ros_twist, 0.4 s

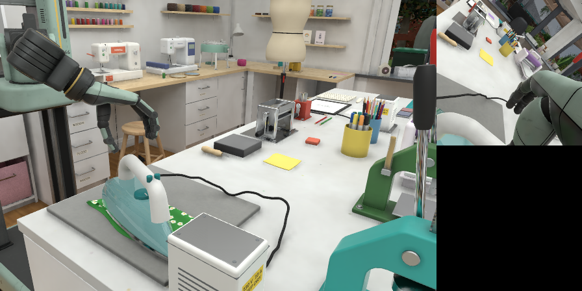R 825 -185 206, 25 14 -96, 32 92 22, 62, tips 15 8 124, 21 85 125, 4 85 125, -12 86 122. Camera 1362 -622 450, -55 76 -35, 80 59 3

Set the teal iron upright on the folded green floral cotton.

twist: {linear: {x: -0.076, y: 0.087, z: 0.140}, angular: {x: 0.00, y: 0.00, z: 0.00}}
gripper: {position: 0.062}
thumb: {thumb_x: 0.000, thumb_y: 0.000, thumb_z: 0.000}
index: {index_x: 0.000, index_y: 0.000, index_z: 0.000}
middle: {middle_x: 0.000, middle_y: 0.000, middle_z: 0.000}
ring: {ring_x: 0.000, ring_y: 0.000, ring_z: 0.000}
